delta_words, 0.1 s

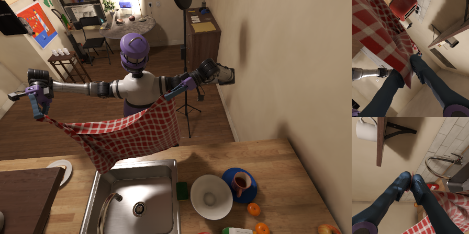R -541 433 381, 38 21 -90, -8 98 19, 1. L -62 464 490, -86 31 -41, 19 -54 -82, 2. Camera 1004, -5 78 63, 100 6 0

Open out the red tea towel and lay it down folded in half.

R right 0 close 1 L right 0 close 2
